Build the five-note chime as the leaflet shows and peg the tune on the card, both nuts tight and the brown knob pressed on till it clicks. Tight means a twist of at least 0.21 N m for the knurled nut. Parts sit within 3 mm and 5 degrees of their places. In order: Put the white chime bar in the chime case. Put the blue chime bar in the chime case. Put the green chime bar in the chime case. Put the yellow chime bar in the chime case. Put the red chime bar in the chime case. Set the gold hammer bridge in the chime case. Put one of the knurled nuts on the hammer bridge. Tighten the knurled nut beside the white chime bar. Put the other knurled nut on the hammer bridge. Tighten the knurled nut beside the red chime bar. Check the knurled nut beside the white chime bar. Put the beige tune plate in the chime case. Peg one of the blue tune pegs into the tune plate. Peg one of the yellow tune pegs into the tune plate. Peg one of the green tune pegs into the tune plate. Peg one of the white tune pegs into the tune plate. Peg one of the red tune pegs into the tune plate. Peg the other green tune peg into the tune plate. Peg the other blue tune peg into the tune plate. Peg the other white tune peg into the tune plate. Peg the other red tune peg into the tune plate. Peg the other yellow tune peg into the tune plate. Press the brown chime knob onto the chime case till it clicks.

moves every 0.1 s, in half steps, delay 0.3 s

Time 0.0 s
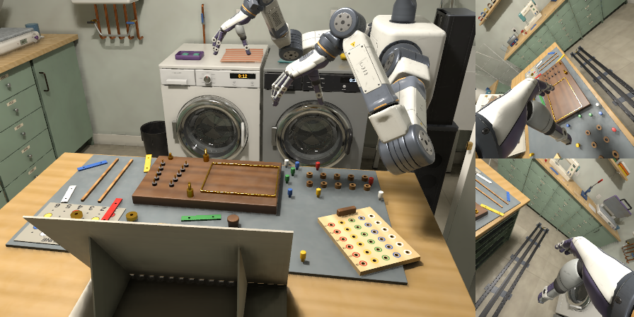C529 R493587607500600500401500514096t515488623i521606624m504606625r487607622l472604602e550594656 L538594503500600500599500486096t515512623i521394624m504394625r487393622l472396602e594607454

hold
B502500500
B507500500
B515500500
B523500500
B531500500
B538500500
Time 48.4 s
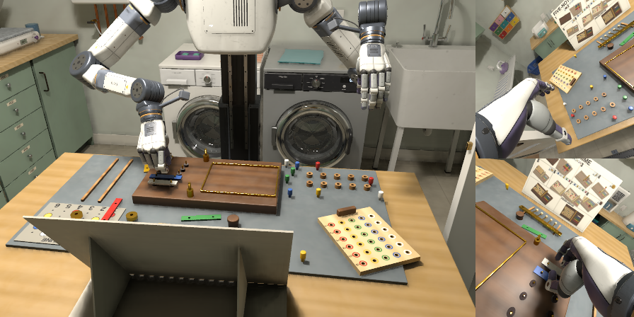C529 R449639491520598499500499400012t517528606i517566608m506543574r490540566l479539560e377591571 L582594506500600500511500599096t515512623i521394624m504394625r487393622l472396602e607600587

R521484470498476513500
R513488478499480512500
R510490482499486509500
R505494489499492504500
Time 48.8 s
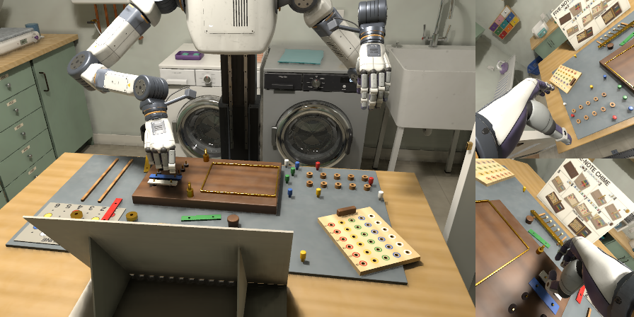C529 R454634483507600501523499403012t517528606i517566608m506543574r490540566l479539560e381589560 L582594506500600500511500599096t515512623i521394624m504394625r487393622l472396602e607600587

R503498495499496502500
hold
hold
hold
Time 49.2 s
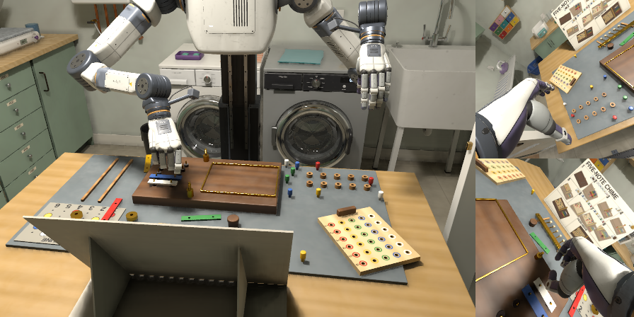C529 R456632479500600501534500406012t517528606i517566608m506543574r490540566l479539560e383587555 L582594506500600500511500599096t515512623i521394624m504394625r487393622l472396602e607600587

R505500493500496500500t499490500i499510500
R511500488500490500500t498490500
R518500481500484500500i499508500
R524500476500478500500t500497500
R527502468500472500500
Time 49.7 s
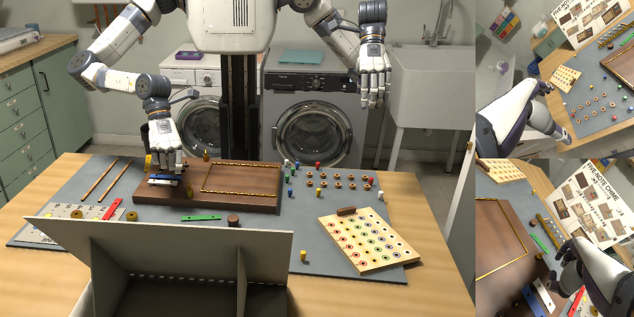C529 R456632479500600500535500406015t517526607i517568608m506543574r490540566l479539560e383587554 L582594506500600500511500599096t515512623i521394624m504394625r487393622l472396602e607600587

R529502462500466500500
R533500460500464500500
R536500459500464500500
R537502460500464500500
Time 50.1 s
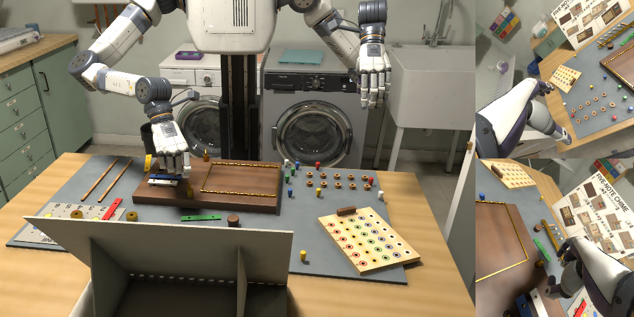C529 R461633474500600500549500413027t516517607i516576608m506544574r490540566l479539560e386586549 L582594506500600500511500599096t515512623i521394624m504394625r487393622l472396602e607600587

R537504460498466499500
R534520465498468499500
R531538470500470497500
R518552481500478500500
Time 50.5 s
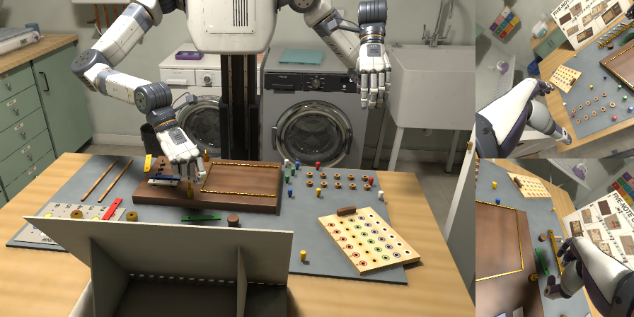C529 R468633466499600501569501427028t516517607i516576608m506544574r490540566l479539560e393583541 L582594506500600500511500599096t515512623i521394624m504394625r487393622l472396602e607600587

R509554491500488500500
R503548500500494500500
R500538500
R501526498
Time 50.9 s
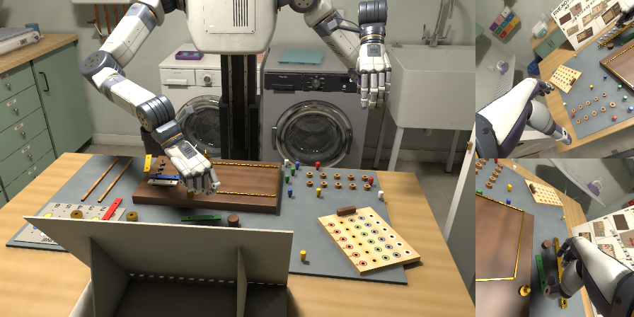C529 R473638460500600501581500442028t516517607i516576608m506544574r490540566l479539560e402583535 L582594506500600500511500599096t515512623i521394624m504394625r487393622l472396602e607600587

R501518498500498500500e504500498
Re502496497
R500502497
hold
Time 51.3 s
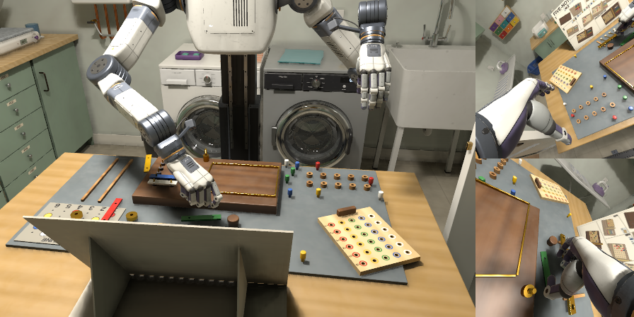C529 R474647459500600501584500445028t516517607i516576608m506544574r490540566l479539560e405586535 L582594506500600500511500599096t515512623i521394624m504394625r487393622l472396602e607600587

hold
hold
R500502500
R500504500500502500500
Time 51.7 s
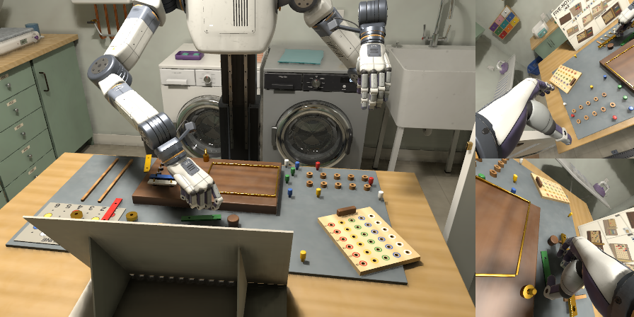C529 R474648459500600501584500446028t516517607i516576608m506544574r490540566l479539560e406586535 L582594506500600500511500599096t515512623i521394624m504394625r487393622l472396602e607600587

R500506500500504500500
R498510499500506500500
R498512499500506500500
R498514499500506500500
R498512499500506500500
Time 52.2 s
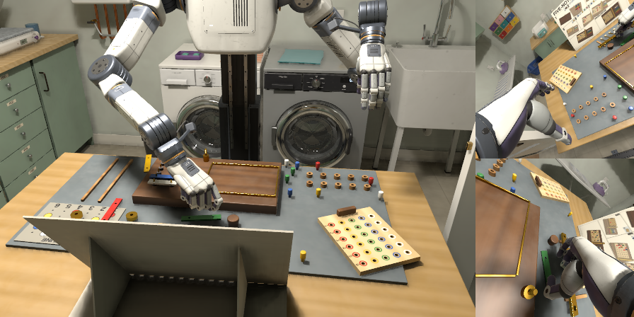C529 R474649459500600501583500445028t516517607i516576608m506544574r490540566l479539560e406586535 L582594506500600500511500599096t515512623i521394624m504394625r487393622l472396602e607600587

R497512500500506500500
R499512502
R500514500
R500514500499502502500
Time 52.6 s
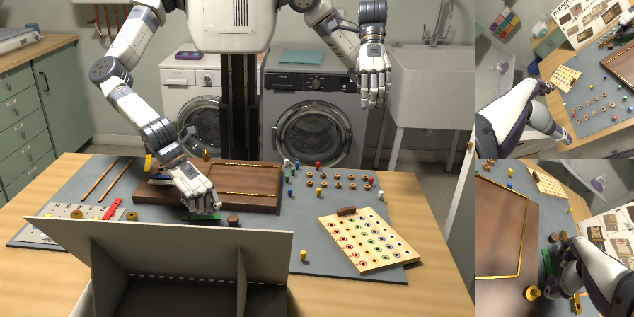C529 R474652459500600501581500441028t516517607i516576608m506544574r490540566l479539560e406587536 L582594506500600500511500599096t515512623i521394624m504394625r487393622l472396602e607600587

R500512500
R500512500
R498512499
R500512500
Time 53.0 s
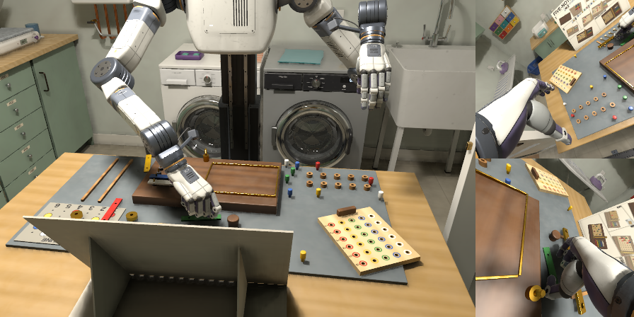C529 R473654459500600501580500440028t516517607i516576608m506544574r490540566l479539560e407588536 L582594506500600500511500599096t515512623i521394624m504394625r487393622l472396602e607600587

R500510500
R500508500
hold
R500502500
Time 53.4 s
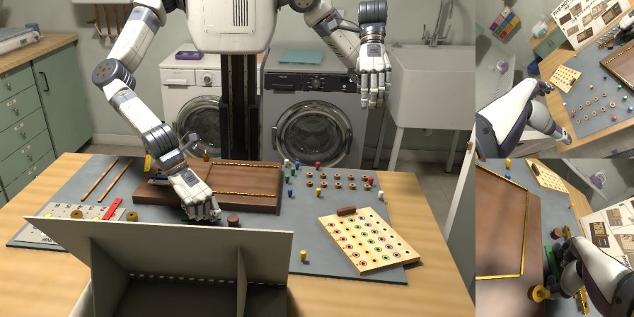C529 R473657459500600500579501439028t516517607i516576608m506544574r490540566l479539560e408589536 L582594506500600500511500599096t515512623i521394624m504394625r487393622l472396602e607600587

hold
hold
R500500497500498500500t501511500i501489500
R500500493501496498500t500502500i500498500r500500499
R501500491501494498500t500504499i500497499m500500497r500500497l500500498
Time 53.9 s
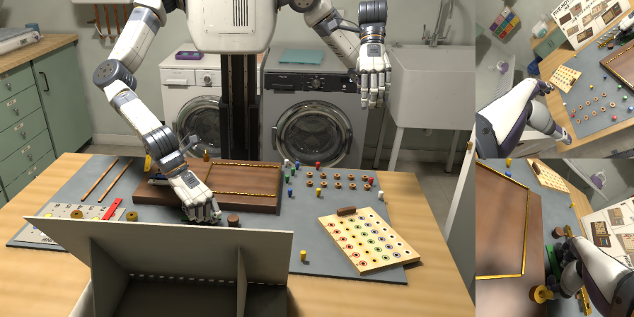C529 R473658459500600500579501439028t516517607i516576608m506544574r490540566l479539560e408589537 L582594506500600500511500599096t515512623i521394624m504394625r487393622l472396602e607600587

R502500494500494500500t501505500i501495500m500500501r499500500l499500500
R501502496500494500500t500498500i501496500m500500501l500501500
R501502496t500500499i501494499m500500499r500500499l500501499
Rt500502500i500501500m500500501r500500501l501500501
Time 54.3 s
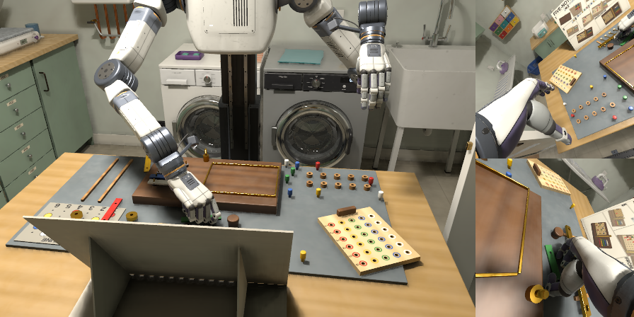C529 R473658458500600501581500441021t517522607i517572608m506544573r490540565l479539559e409589536 L582594506500600500511500599096t515512623i521394624m504394625r487393622l472396602e607600587

Rm500500501
Rt500504500
Rt500500499i500499500
Rt500502499i500496499m500500498r500500498l500500498
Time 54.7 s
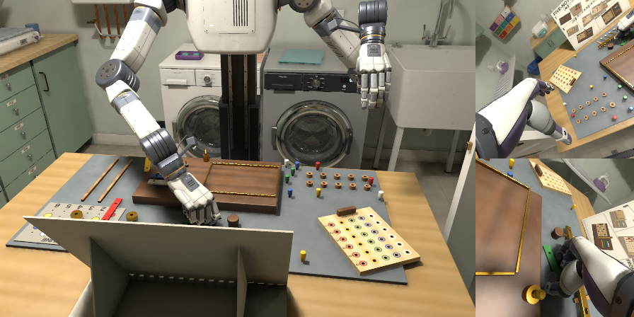C529 R474658457500600501582500443015t517525606i518567607m506543574r490540565l479539559e411589535 L582594506500600500511500599096t515512623i521394624m504394625r487393622l472396602e607600587

Rt500502500i500497500m499500500r500500499l500500499
Rt500502500i500499500
R498500499500498500500t500503499i500498499m500500497r500501498l500500498
R500500497500494500500r500500497
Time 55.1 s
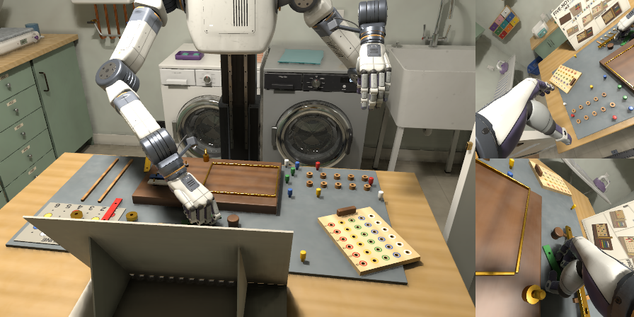C529 R474658457500600501582500443013t517527606i517566607m506543574r490540565l479539559e411589535 L582594506500600500511500599096t515512623i521394624m504394625r487393622l472396602e607600587

R500498497500492500500t500503499i500497499r500500497l501500497
R501500498500492500500i500497500m500500497r500500497
R501500498m500500497r500500497l501501498
R501500498m500500497l500501498
